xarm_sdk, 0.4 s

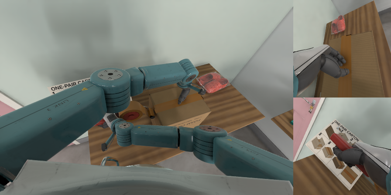R 347 223 968, 20 30 -93, 75 57 34, 0, tips 60 70 93, 21 36 77, 6 38 66. L 464 -149 1033, -28 14 -95, -82 47 32, 21, tips 15 -29 125, 21 -65 125, 4 -65 125. Base. Head 4 54. Camera 92 6 1552, 59 4 -81, 7 -100 0
right.set_servo_cartesian([347.1, 222.8, 968.1, 160.0, -6.4, 129.6])
right.set_gripper_position(0)
right.move_thumb(59.8, 70.1, 93.0)
right.move_index(20.6, 35.7, 76.8)
right.move_middle(5.7, 37.8, 66.4)
left.set_servo_cartesian([464.4, -148.8, 1032.6, 161.5, -0.8, -119.3])
left.set_gripper_position(186)
left.move_thumb(15.2, -28.7, 124.5)
left.move_index(21.2, -64.7, 125.2)
left.move_middle(4.0, -64.8, 125.4)
base.move(0.0, 0.0, 0.0)
head.move(4.0, 54.0)

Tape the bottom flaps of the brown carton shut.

right.set_servo_cartesian([345.6, 223.1, 977.0, 160.3, -6.5, 130.1])
right.set_gripper_position(5)
right.move_thumb(53.7, 82.5, 85.5)
right.move_index(20.3, 33.9, 74.5)
right.move_middle(5.2, 39.5, 58.1)
left.set_servo_cartesian([464.8, -142.4, 1043.7, 160.1, -0.1, -119.1])
left.set_gripper_position(317)
left.move_thumb(15.2, -23.7, 124.5)
left.move_index(21.2, -88.6, 127.2)
left.move_middle(3.9, -70.8, 125.4)
base.move(0.0, -0.1, 0.0)
head.move(3.9, 54.0)
